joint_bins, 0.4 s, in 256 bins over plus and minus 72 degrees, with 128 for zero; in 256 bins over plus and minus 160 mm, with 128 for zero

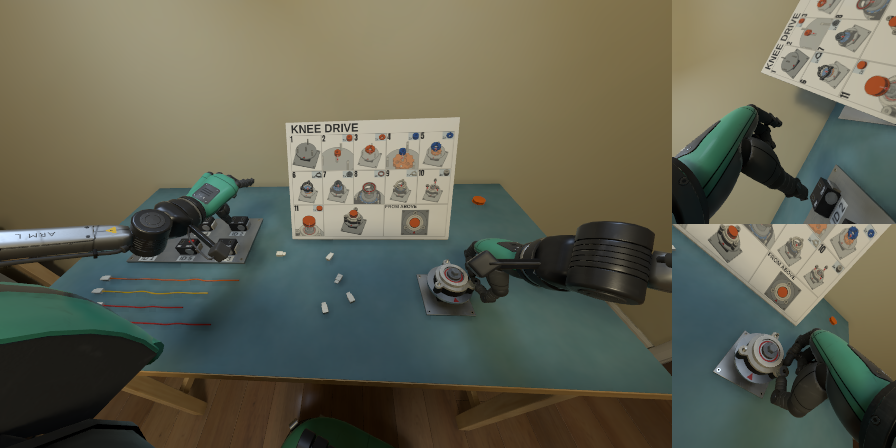R joints 116 54 -119 129 56 -54 67, 447 -109 66, -2 -2 -100, 94 34 -2, 9, tips 18 29 106, 18 62 108, 6 45 63, -10 43 56, -22 42 51. L joints 54 114 -76 134 -31 -34 102, 459 435 132, 63 32 -70, -77 24 -59, 69, tips 15 12 123, 15 -101 125, 7 -43 75, -10 -40 66, -21 -39 60. Torso joints 243. Base. Head 22 36. Camera 135 32 451, 67 30 -68, 37 -93 -5

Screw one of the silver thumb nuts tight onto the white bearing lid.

132 129 124 127 134 136 115 0 129 143 120 131 115 120 128 127 133 128 126 133 128 126 132 128 128 128 128 128 128 128 185 128 128 128 128 128 128 128 128 128 128 128 128 128 128 128 127 128 128 128 128 128
